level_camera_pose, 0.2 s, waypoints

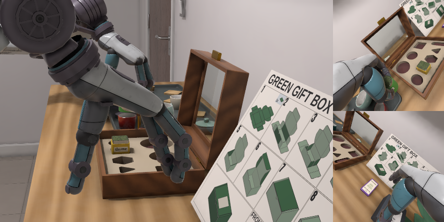R -53 259 635, 0 100 0, 91 0 42, 119, tips 21 -14 152, 30 130 154, 6 130 155. L -101 294 1269, 0 100 0, -98 0 21, 38, tips 21 -28 153, 30 -87 155, 5 -85 154. Base. Camera 423, 0 26 97, 100 -1 0
R487565409500600500591500542119t500500500i500500500m500500500 L475573567500600500402500521038t500500500i500500500m500500500 B500500500

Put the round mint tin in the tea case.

L473574555500600500404500526023t502486498i500510498m500503499
